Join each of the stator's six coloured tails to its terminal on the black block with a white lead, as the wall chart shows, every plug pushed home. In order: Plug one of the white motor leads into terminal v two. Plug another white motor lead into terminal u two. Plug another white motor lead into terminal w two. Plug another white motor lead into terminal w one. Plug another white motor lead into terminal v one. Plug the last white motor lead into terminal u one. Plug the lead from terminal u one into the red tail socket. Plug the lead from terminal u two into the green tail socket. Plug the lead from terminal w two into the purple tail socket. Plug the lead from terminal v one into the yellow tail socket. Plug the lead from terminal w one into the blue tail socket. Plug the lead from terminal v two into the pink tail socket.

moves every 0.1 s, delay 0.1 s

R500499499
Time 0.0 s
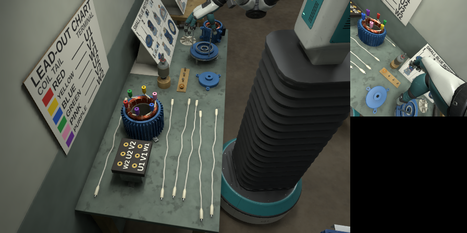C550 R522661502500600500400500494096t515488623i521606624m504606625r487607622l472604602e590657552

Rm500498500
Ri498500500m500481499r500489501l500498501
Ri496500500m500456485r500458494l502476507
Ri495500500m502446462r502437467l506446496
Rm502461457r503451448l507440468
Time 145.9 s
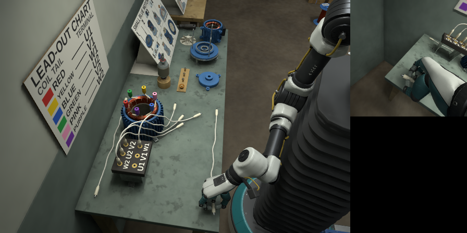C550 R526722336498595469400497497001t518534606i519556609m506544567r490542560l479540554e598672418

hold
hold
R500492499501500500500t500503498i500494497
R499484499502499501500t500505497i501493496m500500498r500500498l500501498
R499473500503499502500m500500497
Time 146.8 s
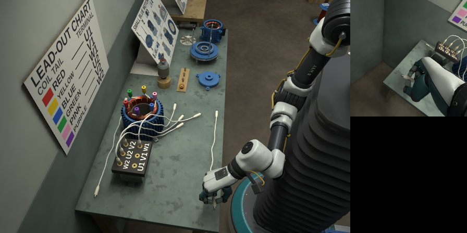C550 R525709337496596474400494495000t517534606i519556608m506544564r490543557l478541552e597672417

R496453500507498502500t501509495i502489494
R496454501509498503500t501511494i502488493
R496454502511497504500t502512494i503487493
R495455502512497504500t502513493i502486491
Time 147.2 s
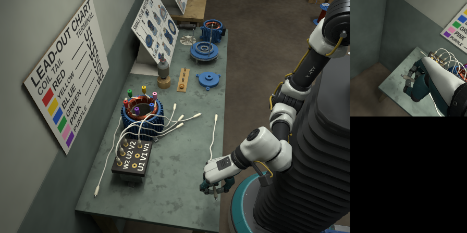C550 R524691338493598483401492492000t517535606i520555608m506545563r490543556l478542551e593672412

R493455503513496504500t502512494i501488493
R493456503513496505500t502513493i503487492
R494457503514496505500t502509496i502491495m500500499
R493460503514496505500t501506497i501494497
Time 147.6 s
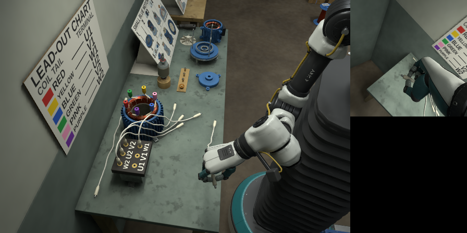C550 R521674340488599499402488485000t517535606i519555608m506545563r490543556l478542551e587671401

R490466504515496505500i501493496
R485479506515496506500
R481491509515496506500
R477502511516495506500
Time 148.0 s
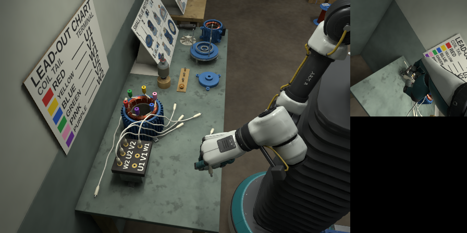C550 R516661342480596518404484477000t517535606i519555609m506545562r490543556l478542551e581669391

R476507513516495506500
R476510513516495507500
R477510513516495507500
R476510513517495507500
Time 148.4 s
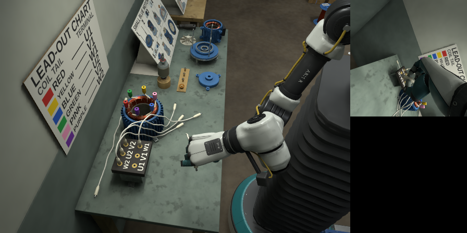C550 R506663348471589536407483467000t517535606i519555609m506545562r490543556l478542551e575668396

R476510513517496506500
R476511514516496506500
R475511515516495507500
R474512517516494507500
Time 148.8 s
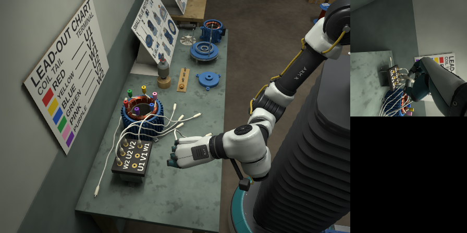C550 R496667354461575553411484458000t517535606i519555609m506545562r490543556l478542551e571667401

R473513517516495507500
R472514518516495506500
R471515519516495506500
R471515520516495506500
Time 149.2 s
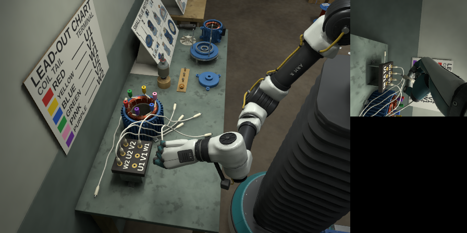C550 R484672361451558565415487448000t517535606i519555609m506545562r490543556l478542551e567665408

R471515520516495507500
R471515521516495507500t501506497
R471515521516495506500
R472514521514496505500i501493496
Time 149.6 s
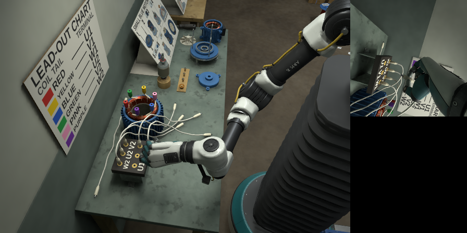C550 R471678369443538572420492441000t518534606i519555609m506545562r490543556l478542551e563662414

R476513519511496504500t501508496i502492495
R482510514508497503500t501506497i502493496
R489506509505498502500
R496502503
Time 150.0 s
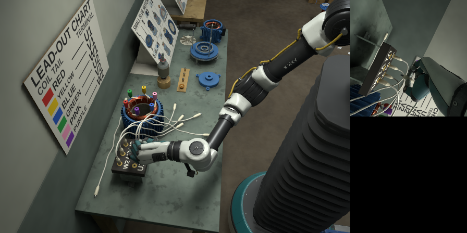C550 R461684377437522575423498436000t518534606i519555609m506545562r490543556l478542551e560660417

R500499500i500493496
hold
hold
hold
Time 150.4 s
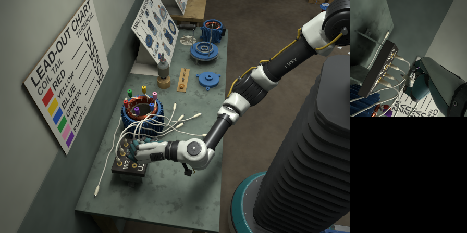C550 R460684378437521575424498435000t518534606i519555609m506545562r490543556l478542551e560660417

hold
hold
hold
hold
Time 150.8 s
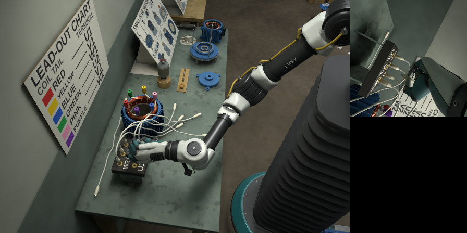C550 R460684378437521574424498435001t518534606i519555609m506545562r490543556l478542551e560660417

hold
hold
R501500500501500500500
R501503500
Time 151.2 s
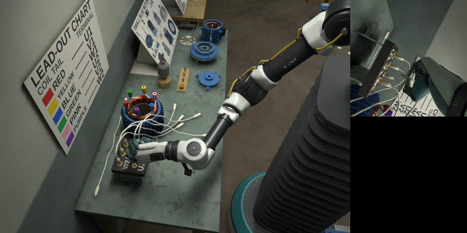C550 R460684378437521574424498435001t518534606i519555609m506545562r490543556l478542551e560660417

R502506499502500500500
R502509499502500500500
R502511499503500499500
R501511499503500499500
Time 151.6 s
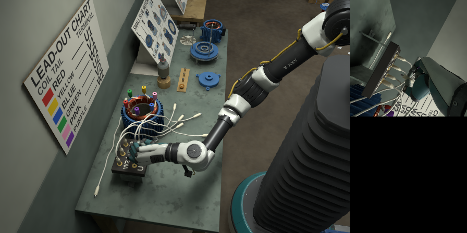C550 R460687378437519575424500436000t518534606i519555609m506545562r490543556l478542551e560660415

R501511499503500499500
R501511500
R501510500
R501508500
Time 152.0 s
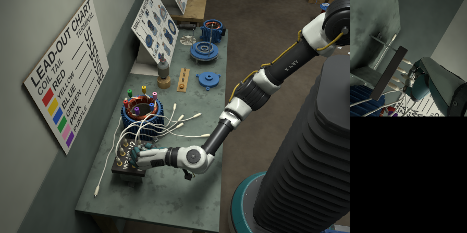C550 R460692378437517576423503436000t518534606i519555609m506545562r490543556l478542551e561661413

R501505500
R501502500
hold
R501499499
